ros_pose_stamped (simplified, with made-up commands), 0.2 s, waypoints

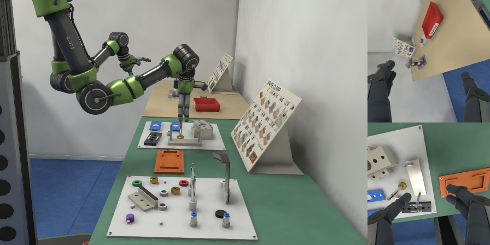R 543 -88 944, -1 -1 -100, -34 -94 1, 70, tips 0 -44 145, 12 43 146, -12 43 146. L 468 491 1025, 71 50 -50, -41 -28 -87, 126, tips 0 75 145, 12 -74 147, -12 -74 147. Base. Camera 189 -1301 1282, 27 92 -28, 96 -27 4
right_pose: {position: {x: 0.5432, y: -0.0877, z: 0.9439}, orientation: {x: 0.985, y: -0.173, z: -0.003, w: 0.004}}
right_gripper: {position: 0.0696}
right_thumb: {thumb_x: 0.0000, thumb_y: -0.0439, thumb_z: 0.1454}
right_index: {index_x: 0.0115, index_y: 0.0428, index_z: 0.1465}
right_middle: {middle_x: -0.0115, middle_y: 0.0428, middle_z: 0.1465}
left_pose: {position: {x: 0.4680, y: 0.4908, z: 1.0253}, orientation: {x: -0.767, y: 0.400, z: -0.231, w: 0.445}}
left_gripper: {position: 0.1261}
left_thumb: {thumb_x: 0.0000, thumb_y: 0.0752, thumb_z: 0.1454}
left_index: {index_x: 0.0115, index_y: -0.0741, index_z: 0.1465}
left_middle: {middle_x: -0.0115, middle_y: -0.0741, middle_z: 0.1465}
base: {forward: 0.0000, left: 0.0000, turn_left: 0.000}

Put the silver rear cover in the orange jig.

right_pose: {position: {x: 0.5670, y: -0.0521, z: 0.9320}, orientation: {x: 0.991, y: -0.136, z: -0.001, w: 0.001}}
right_gripper: {position: 0.0488}
right_thumb: {thumb_x: 0.0000, thumb_y: -0.0344, thumb_z: 0.1444}
right_index: {index_x: 0.0115, index_y: 0.0358, index_z: 0.1460}
right_middle: {middle_x: -0.0115, middle_y: 0.0358, middle_z: 0.1460}
left_pose: {position: {x: 0.4681, y: 0.4911, z: 1.0251}, orientation: {x: -0.767, y: 0.400, z: -0.231, w: 0.445}}
